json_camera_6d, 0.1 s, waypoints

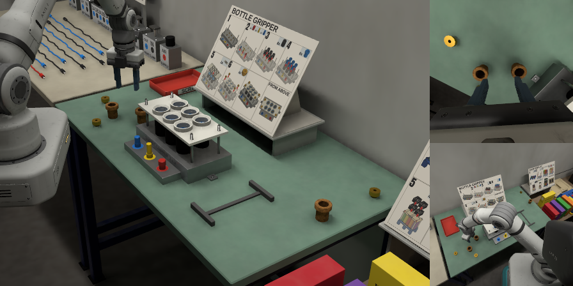R -285 -189 1907, 0 87 49, 96 15 -25, 52. Base. Camera 1731, 1 -87 -50
{"arm": {"position": [-0.285, -0.189, 1.907], "rotation": [0.294, -0.471, 0.832, 0.956, 0.147, -0.255], "gripper": 0.052}, "base": [0.000, 0.000, 0.000]}

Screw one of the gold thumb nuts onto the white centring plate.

{"arm": {"position": [-0.334, -0.196, 1.970], "rotation": [0.498, -0.432, 0.752, 0.867, 0.251, -0.430], "gripper": 0.052}, "base": [-0.001, 0.000, 0.000]}
